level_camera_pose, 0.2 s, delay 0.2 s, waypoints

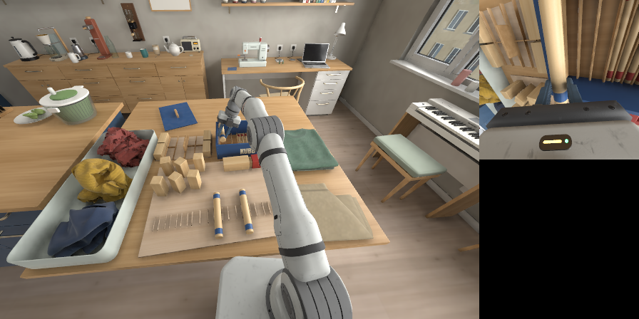R -92 567 738, -39 91 -15, 91 40 8, 29. Base. Head 3 46. Camera 1542, 0 72 70, 100 0 0
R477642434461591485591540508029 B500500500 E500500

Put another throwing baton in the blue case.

R477658434462591485591540509000 B499500500
